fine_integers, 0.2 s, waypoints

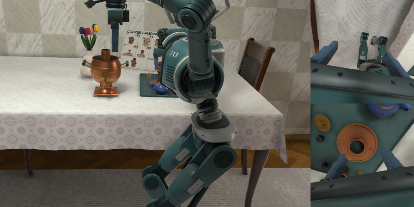R 76 -664 911, 0 0 -100, 82 57 0, 79. L 351 224 1230, 0 0 -100, 0 -100 0, 110. Base. Camera 334 1353 1466, -11 -92 -37, -99 9 5
7577,-66351,91084,14474,27836,-7,7931,35133,22365,123023,31412,22,16,11000,0,0,0

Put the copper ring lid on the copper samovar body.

6520,-68729,88984,14623,27759,-76,7931,35187,22368,122941,31415,24,12,11000,-37,-34,1
